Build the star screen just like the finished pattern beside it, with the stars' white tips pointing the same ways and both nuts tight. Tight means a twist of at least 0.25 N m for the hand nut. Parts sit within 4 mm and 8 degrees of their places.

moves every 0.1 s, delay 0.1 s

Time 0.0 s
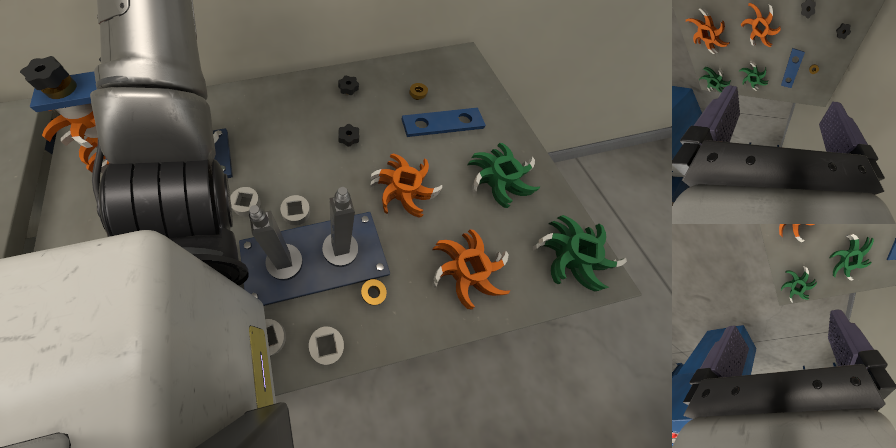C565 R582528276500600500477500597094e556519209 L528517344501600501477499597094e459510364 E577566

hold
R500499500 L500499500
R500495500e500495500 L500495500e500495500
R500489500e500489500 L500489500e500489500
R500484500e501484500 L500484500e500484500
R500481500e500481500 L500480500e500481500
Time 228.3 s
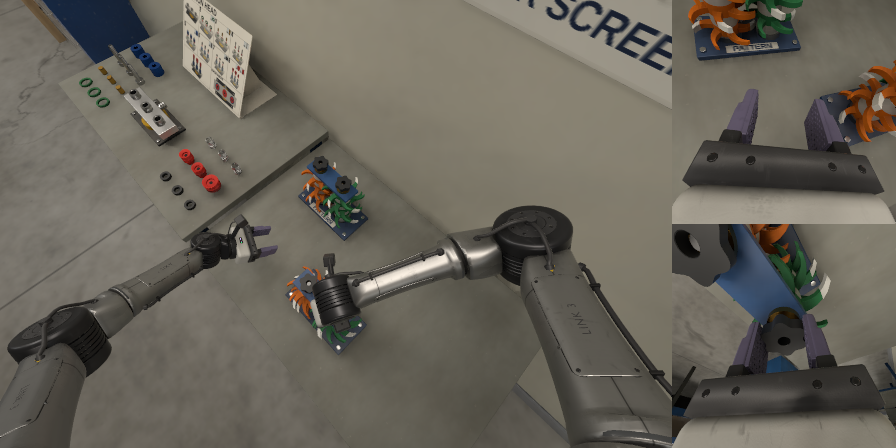C565 R500680272500600500597500523042e578612288 L454703327583546532537498407055e389633254 E500566

R499500500500553500500
R499500500500552500500
R499500500500552500500e504519486
R499500500500553500500
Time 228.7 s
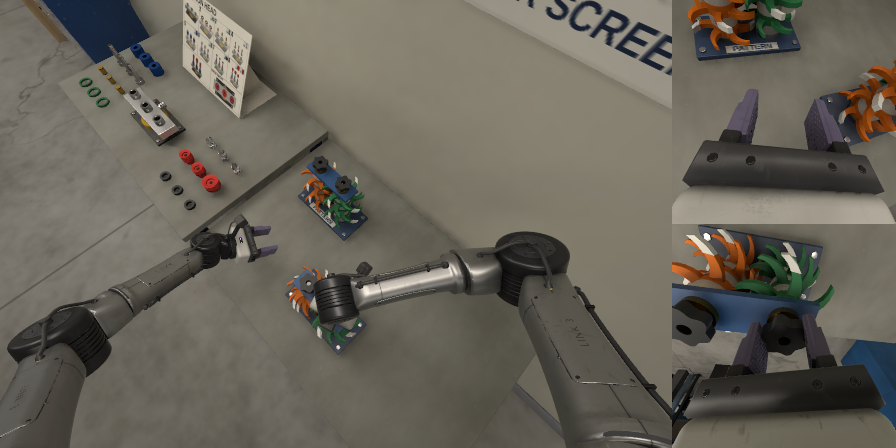C565 R500680273500600500584500445042e581622281 L454703327583546532537498407055e389633254 E500566

R499500500500553500500
R499500500500552500500
R498500500500552500500
R498500500500553500500
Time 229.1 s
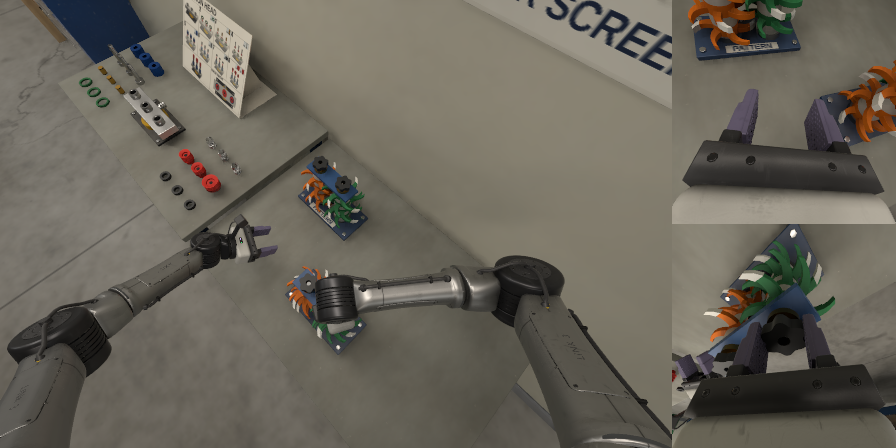C565 R501680273500600500519500402042e583632274 L454703327583546532537498407055e389633254 E500566

R498500500500552500500
R498500500500552500500
R499500500500552500500
R499500500500553500500
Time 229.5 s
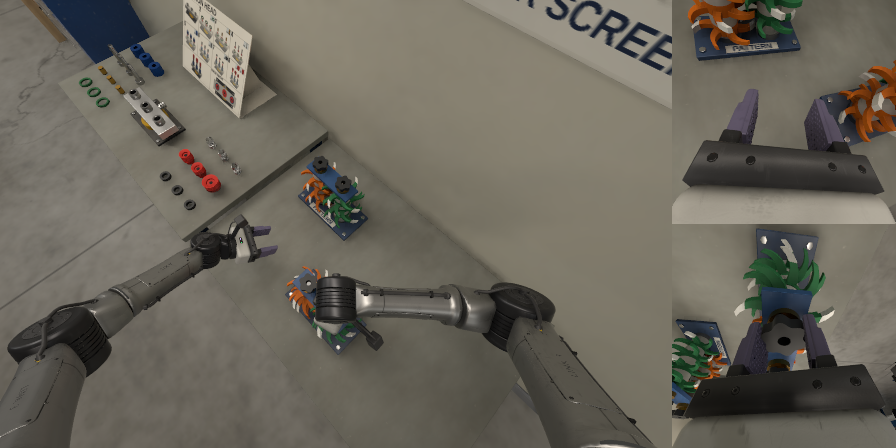C565 R501680273500600500442500418042e582641264 L454703327583546532537498407055e389633254 E500566

R499500501500553500500e492519476
R499500501500552500500
R499500501500552500500
R499500501500553500500
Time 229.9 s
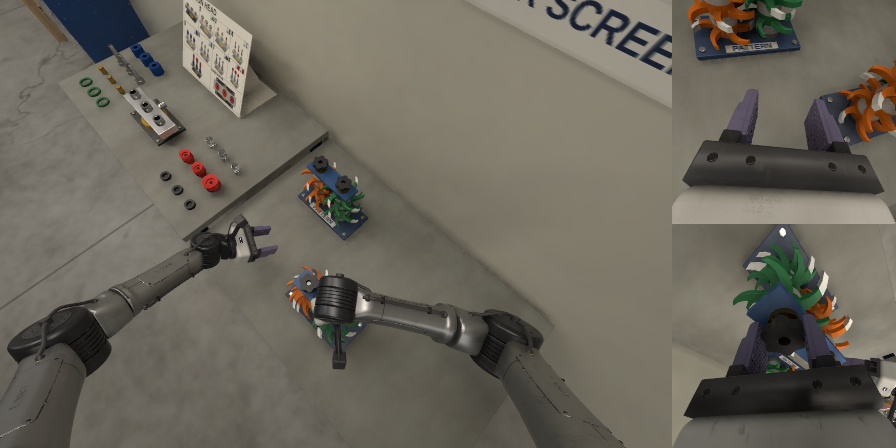C565 R502680272500600500401500485042e579650252 L454703327583546532537498407055e389633254 E500566

R499500501500553500500
R499500501500552500500e483515470
R499500501500552500500
R500500501500544500500
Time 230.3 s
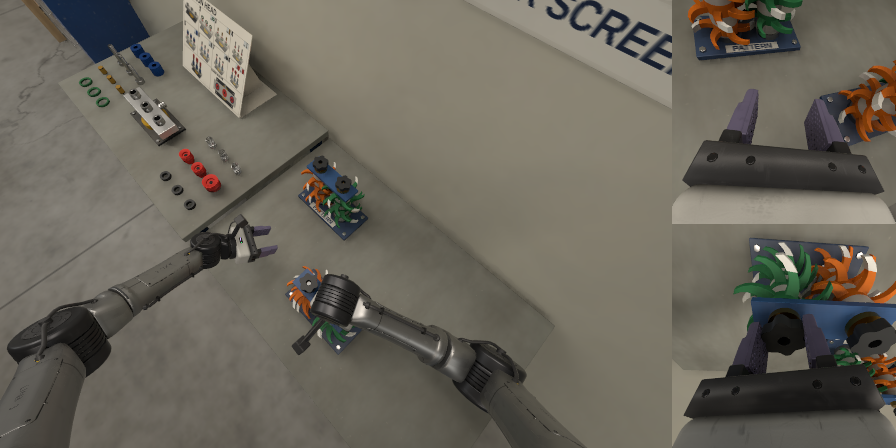C565 R502680272500600500421500561042e572658239 L454703327583546532537498407055e389633254 E500566

R500500501500524500500
hold
hold
hold
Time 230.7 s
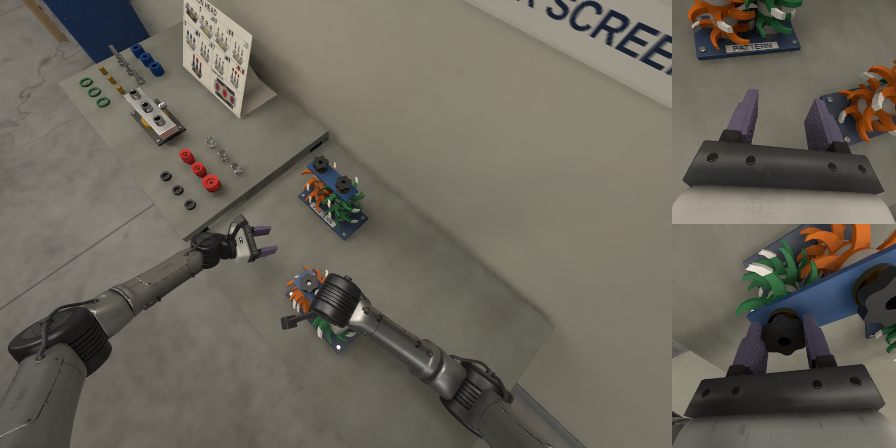C565 R501680271500600500452500588042e567661231 L454703327583546532537498407055e389633254 E500566

R500500500500500500516
hold
hold
hold
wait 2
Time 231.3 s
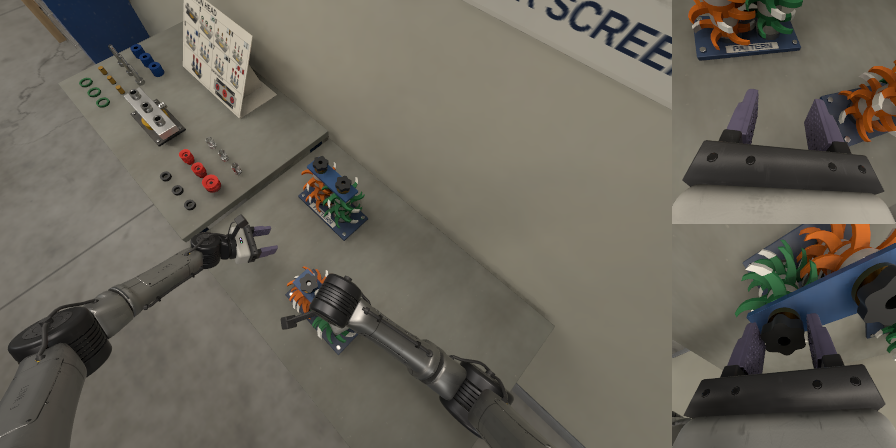C565 R501680271500600500453500588054e566661231 L454703327583546532537498407055e389633254 E500566

hold
hold
R500500500500491500500
R500500500500471500500e514492521
R500499501500454500500
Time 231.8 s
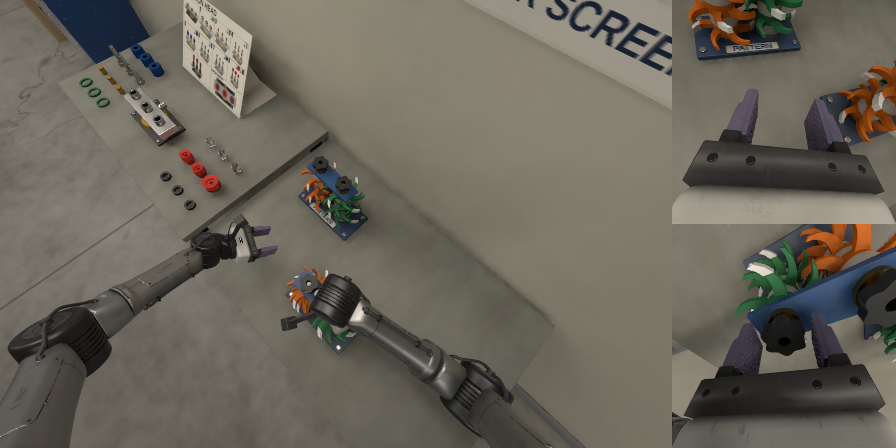C565 R501680271500600500448500585058e567661232 L454703327583546532537498407055e389633254 E500566

R501499501500448500500
R500500500500447500500
R500500500500448500500e515482532
R500500501499448500500
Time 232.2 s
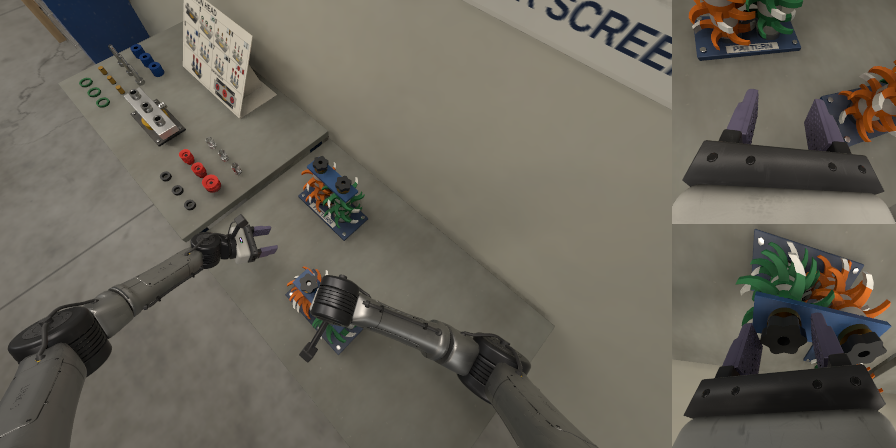C565 R502680272500600500404500526058e575655245 L454703327583546532537498407055e389633254 E500566

R500499501499448500500
R500499500500448500500
R500500499500448500500
R500500500499448500500
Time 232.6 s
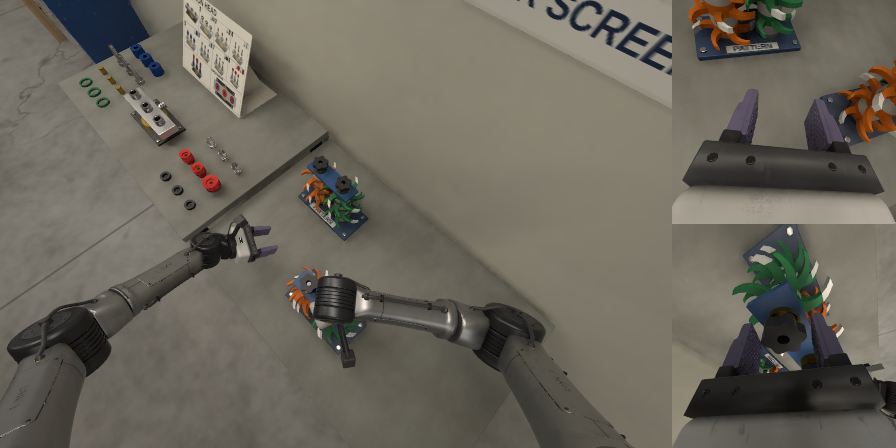C565 R501680273500600500414500449058e580646258 L454703327583546532537498407055e389633254 E500566

R500500500499448500500e505476526
R500500500500447500500
R500500501500447500500
R500500500499448500500
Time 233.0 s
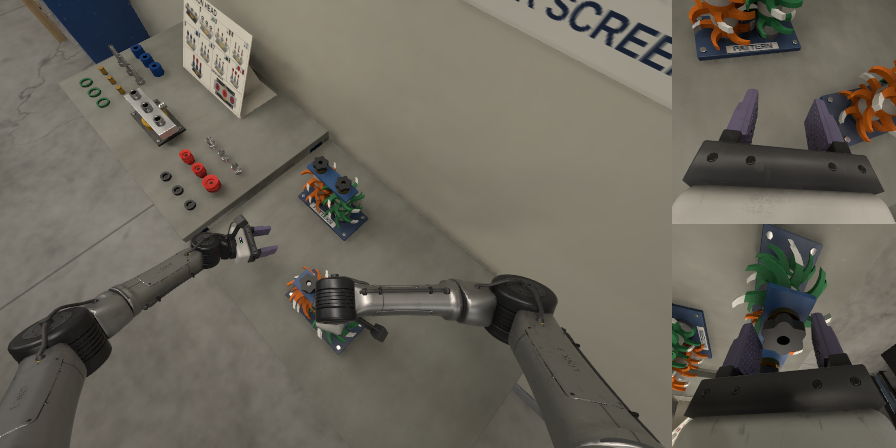C565 R501680273500600500477500403058e582636269 L454703327583546532537498407055e389633254 E500566

R500499500499448500500
R500499500500448500500
R500500500500448500500
R500500500499448500500
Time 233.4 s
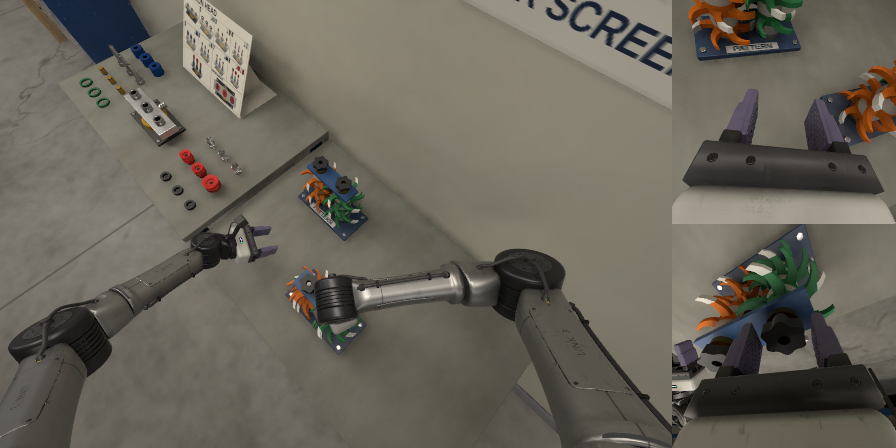C565 R500680273501600500554500416058e582627278 L454703327583546532537498407055e389633254 E500566

R500500500499448500500
R499500500500448501500
R499499500500447501500
R500499500500448500500
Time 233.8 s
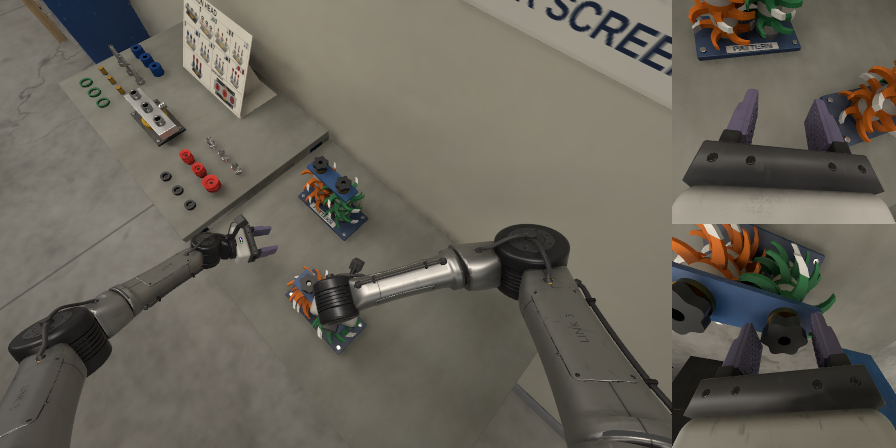C565 R500681272500600500598500481058e580617285 L454703327583546532537498407055e389633254 E500566

R500500500500448500500
R500500500500448500500
R500499501500447500500
R500499500500456500500
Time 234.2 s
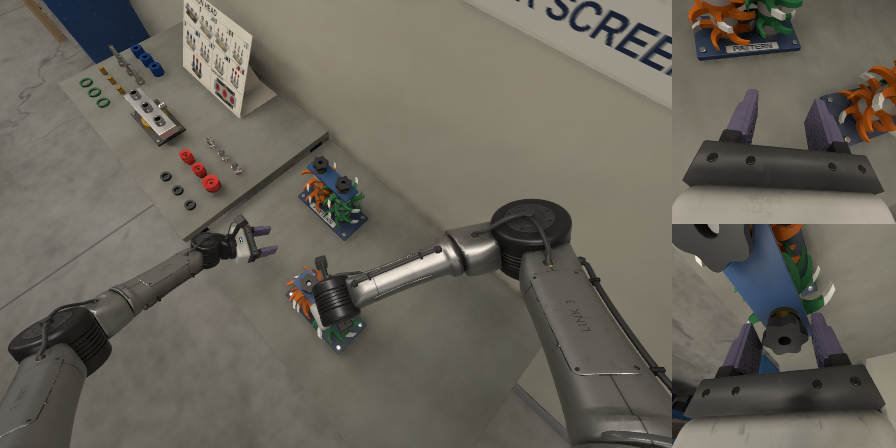C565 R500681271500600501582500557058e576607291 L454703327583546532537498407055e389633254 E500566

R500500500500477500500
hold
R500500500500499500500
hold
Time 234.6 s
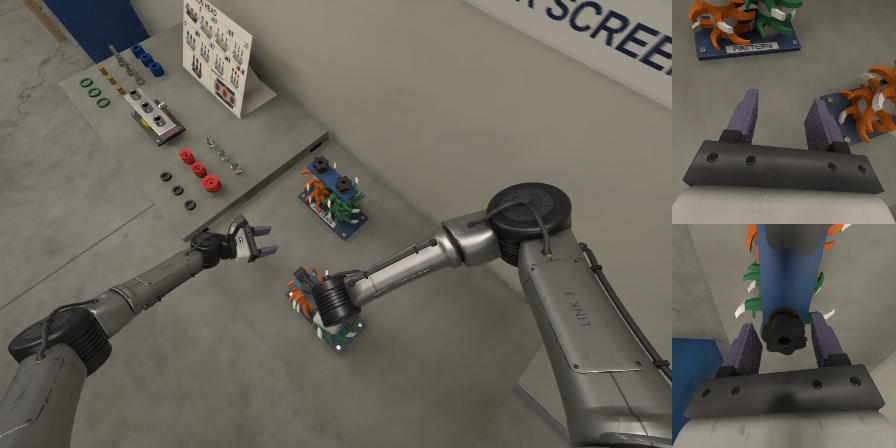C565 R501680271500600501552500585058e573602293 L454703327583546532537498407055e389633254 E500566

hold
R500500500500501500476
hold
hold
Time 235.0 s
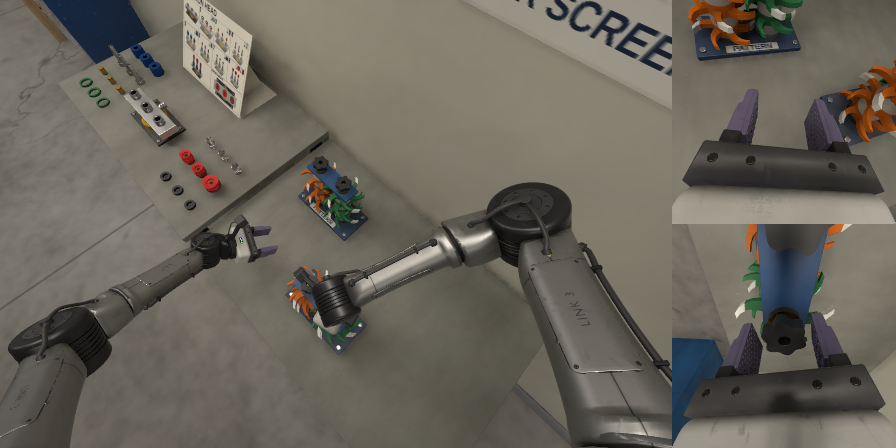C565 R501680271500600501552499585058e573602294 L454703327583546532537498407055e389633254 E500566

hold
hold
hold
hold
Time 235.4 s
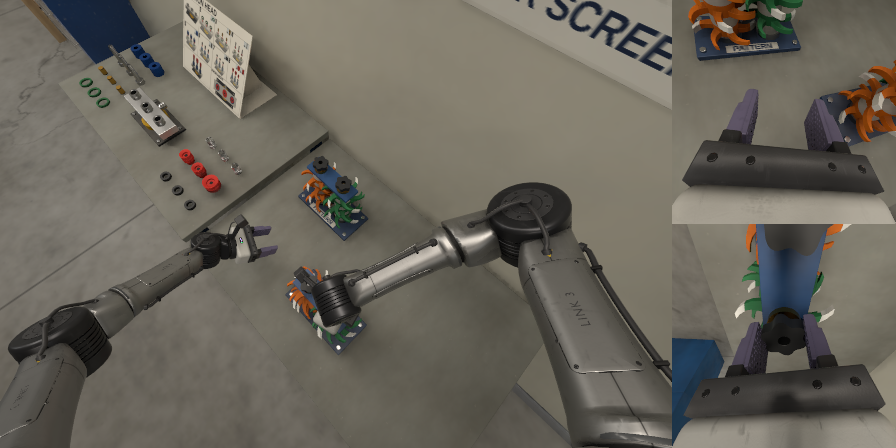C565 R501680271500600501552499585042e573602293 L454703327583546532537498407055e389633254 E500566

hold
R500500500500508500500
R500500500499527500500
R500500500499544500500
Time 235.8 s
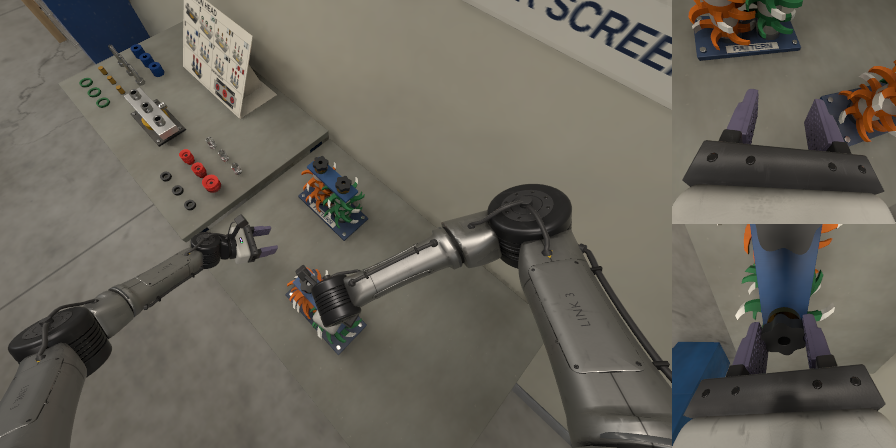C565 R501680271500600501561499579042e573603293 L454703327583546532537498407055e389633254 E500566

R500500500499550500500
R500500500499550500500
R500500500500550500500
R500500500500551500500
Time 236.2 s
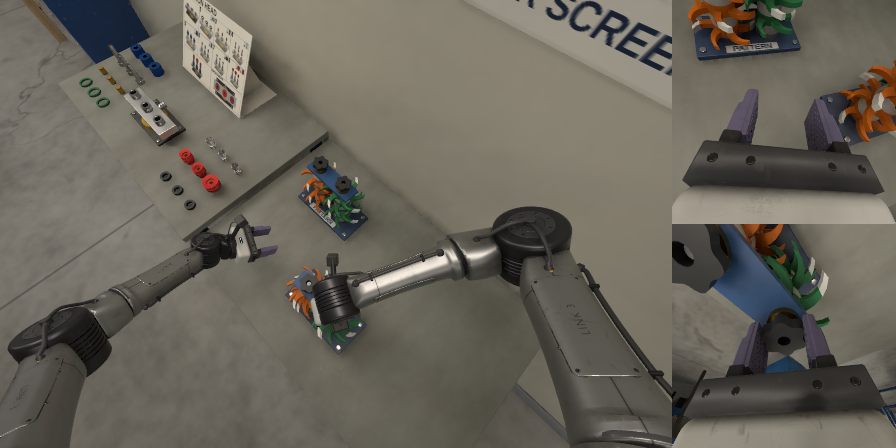C565 R500680272500600501599499516042e578611289 L454703327583546532537498407055e389633254 E500566

R499500500500551500500
R499500499500550500500
R499500500500550500500
R499500500500550500500
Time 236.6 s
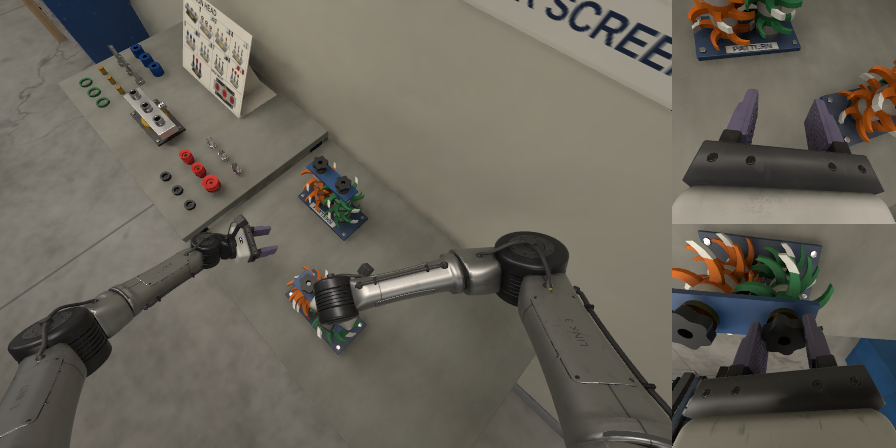C565 R500680273501600500582499442042e581621282 L454703327583546532537498407055e389633254 E500566

R499500500500550500500
R499500500500551500500e502520484
R499500500500551500500
R498500500500550500500
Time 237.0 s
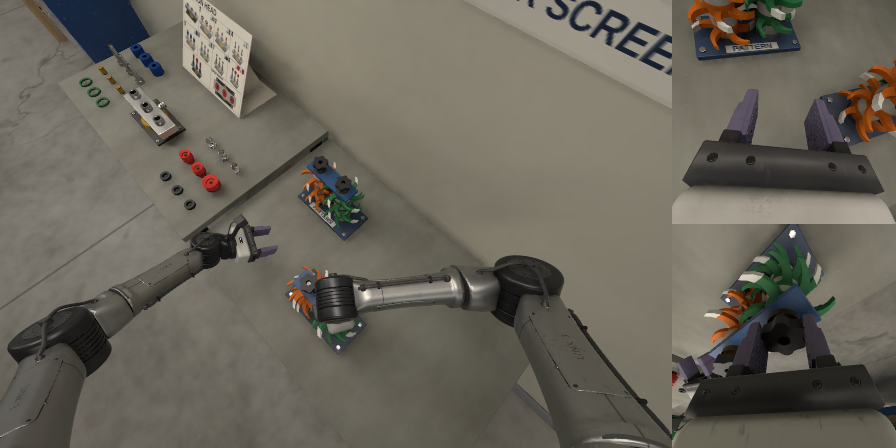C565 R501680273501600499518499402042e583630275 L454703327583546532537498407055e389633254 E500566

R498500500500550500500
R499500500500551500500
R499500500500551500500
R499500501500550500500
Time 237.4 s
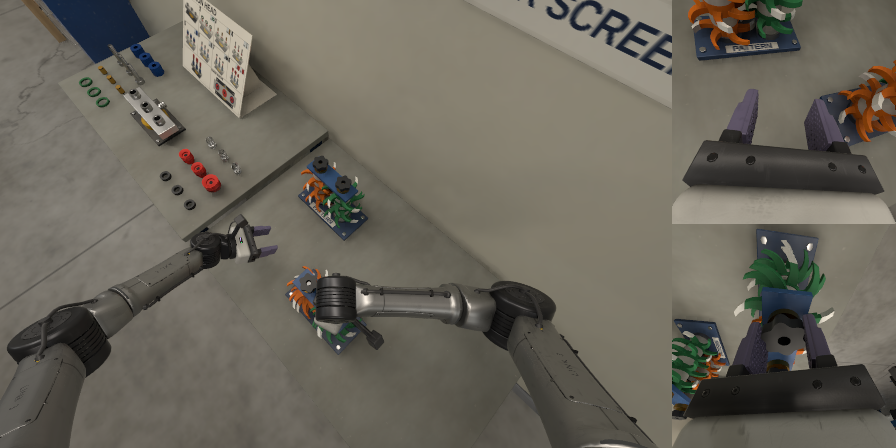C565 R501680273500600499443499418042e582640266 L454703327583546532537498407055e389633254 E500566

R499500501501550500500
R499500501501550500500e492518476
R499500501500551500500
R499500501500549500500
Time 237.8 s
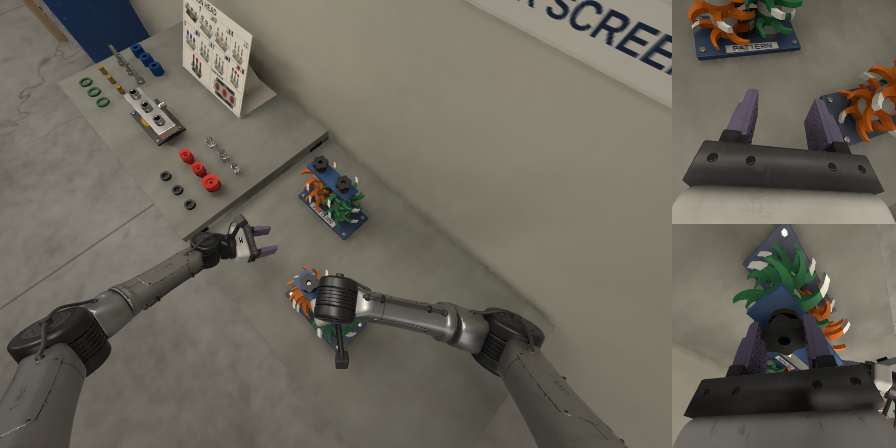C565 R502680272500600499402499480042e580648255 L454703327583546532537498407055e389633254 E500566

R499500501500543500500
R500500501500536500500e490511482
R500500501500529499500
R500500501500523499500
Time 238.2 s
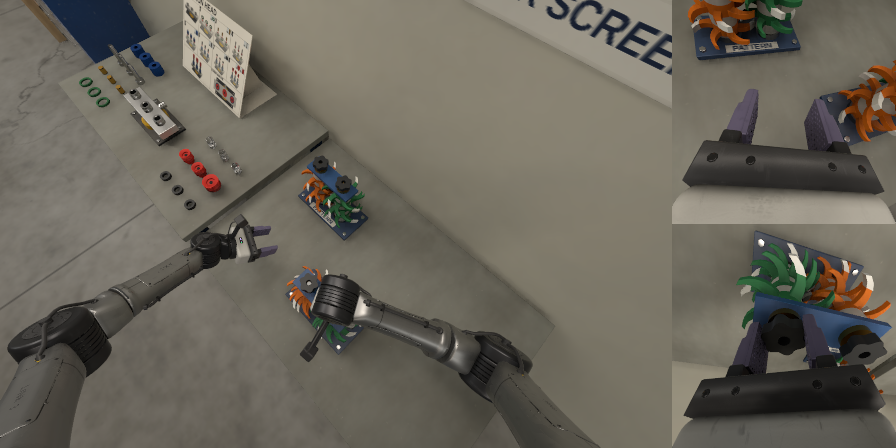C565 R502680272499600500409499541042e575655244 L454703327583546532537498407055e389633254 E500566

R500500501500518499500
R500500501500514499500
R500500501500511499500
R500500501500508499500
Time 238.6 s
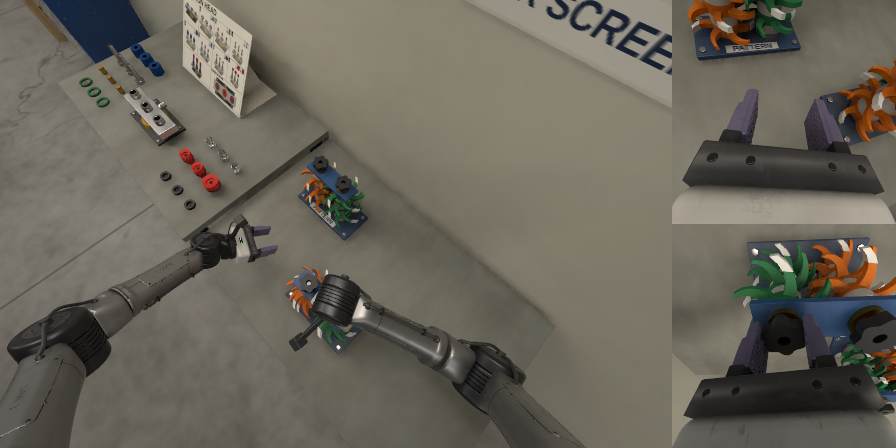C565 R502680272499600500422499562042e572658239 L454703327583546532537498407055e389633254 E500566

hold
hold
R500500501500501499528
hold
hold
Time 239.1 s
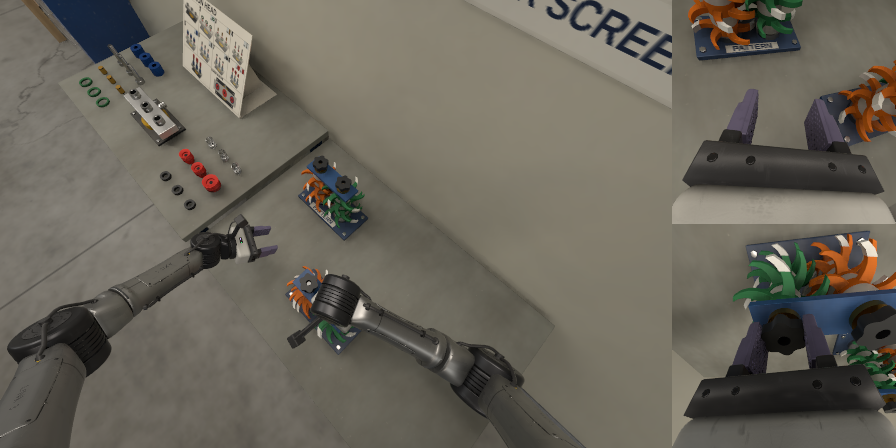C565 R502680272499600500424500565042e572658238 L454703327583546532537498407055e389633254 E500566

hold
hold
R500500499500500500500
hold
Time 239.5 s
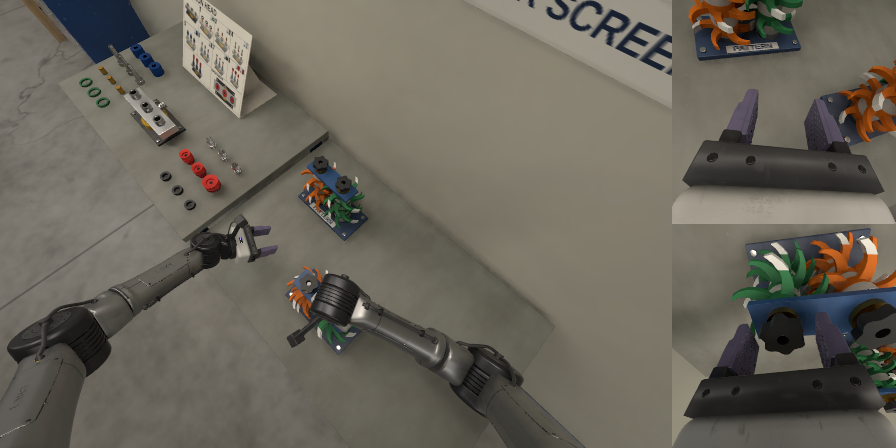C565 R502680272500600500425500566070e571658238 L454703327583546532537498407055e389633254 E500566

hold
R500497500
R500489500e501497507
R500478501e504491519
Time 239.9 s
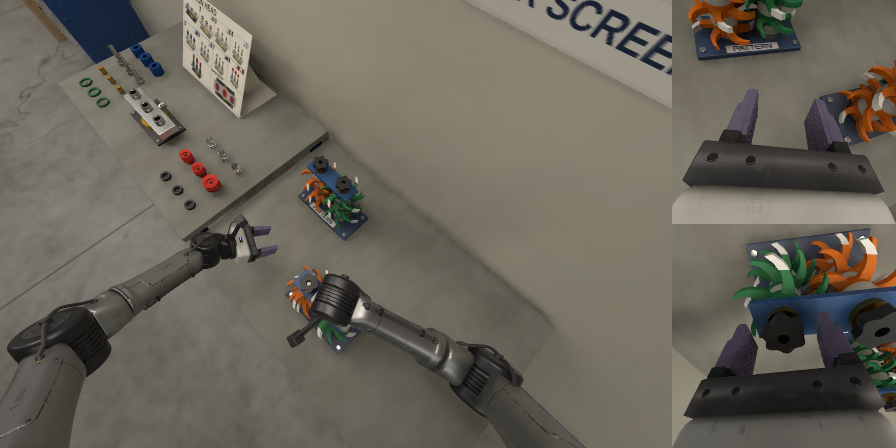C565 R502679272500600500425500566070e571658238 L454703327583546532537498407055e389633254 E500566

R500466502e511479541
R500461502e514468555
R501462502e511466552
R501467500e507469541
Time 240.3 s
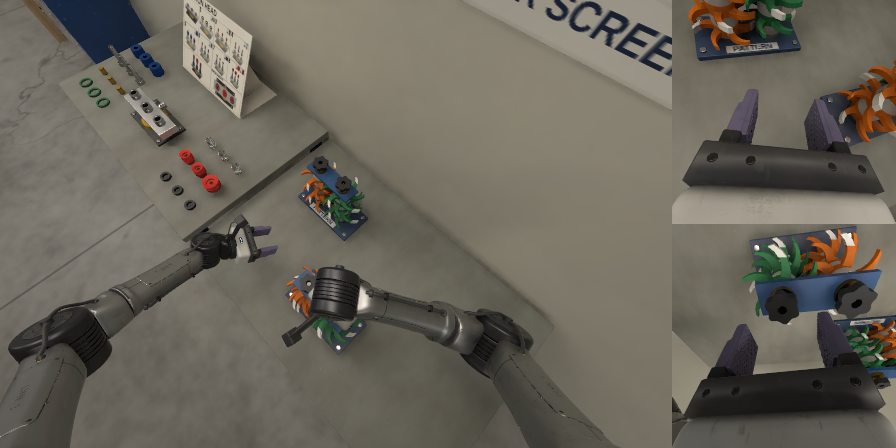C565 R502665272500600501425499566070e575650254 L454703327583546532537498407055e389633254 E500566

R500476499e504476529
R500486499e502484519
R500494500e501493508
Re500498502
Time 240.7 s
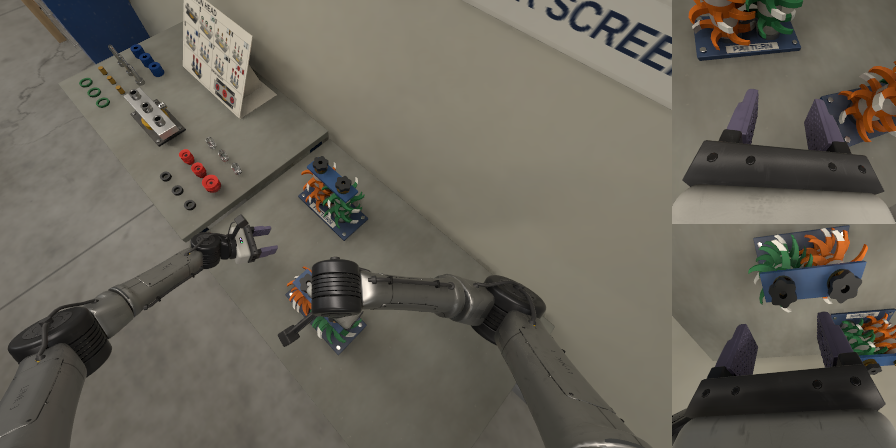C565 R502656272500600500425500566070e577639268 L454703327583546532537498407055e389633254 E500566

hold
hold
hold
hold
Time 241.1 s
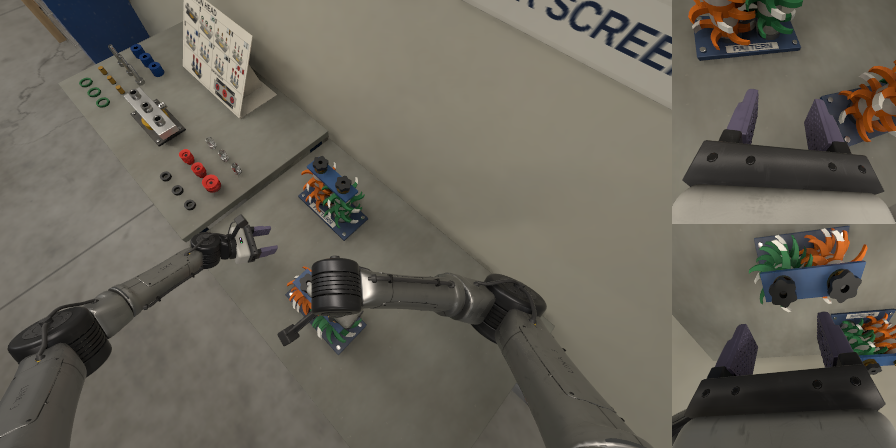C565 R502656272500600500425500566070e577639268 L454703327583546532537498407055e389633254 E500566

hold
hold
hold
hold
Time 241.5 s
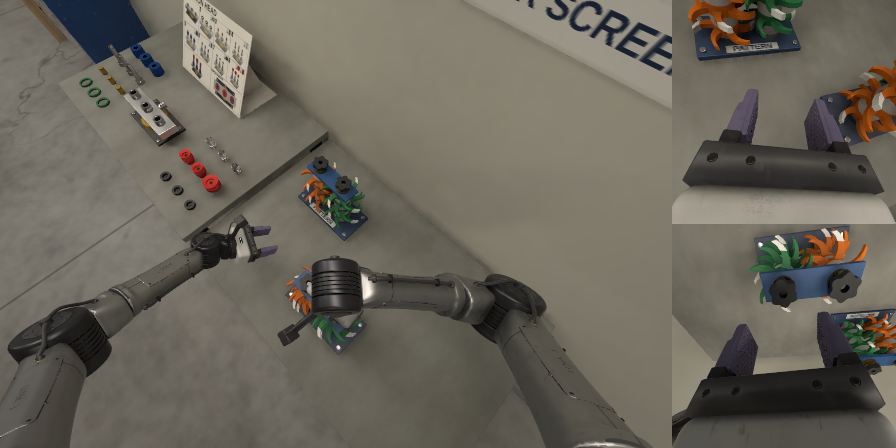C565 R502656272500600500425500566070e577639268 L454703327583546532537498407055e389633254 E500566

done
